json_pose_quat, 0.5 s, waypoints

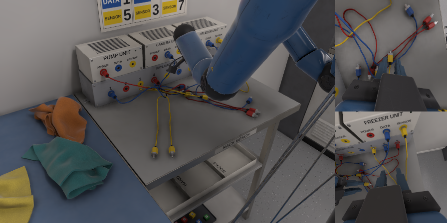R 543 -223 185, 53 0 -85, -1 -100 -1, 29. L 516 -51 71, -16 -36 -92, -91 42 0, 23. Base. Camera -162 613 629, 65 -48 -59, -58 -82 2
{"right": {"position": [0.543, -0.223, 0.185], "rotation": [0.001, -0.961, 0.007, -0.275], "gripper": 0.029}, "left": {"position": [0.516, -0.051, 0.071], "rotation": [0.168, 0.526, -0.826, 0.108], "gripper": 0.023}, "base": [0.000, 0.000, 0.000]}

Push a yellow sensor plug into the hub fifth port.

{"left": {"position": [0.510, -0.065, 0.054], "rotation": [0.174, 0.552, -0.807, 0.118], "gripper": 0.025}}
